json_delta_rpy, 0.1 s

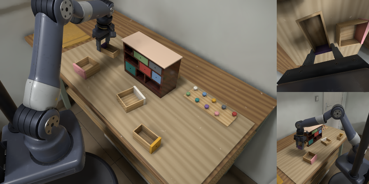R 384 442 115, -10 18 -98, -84 -54 -1, 53. Base. Camera 225 -510 747, 25 65 -72, 94 -35 1

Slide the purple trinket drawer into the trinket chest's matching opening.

{"arm": {"position": {"x": -10.2, "y": -21.1, "z": 8.6}, "rotation": {"roll": 0.0, "pitch": 0.0, "yaw": 8.7}, "grip": 0.40}}
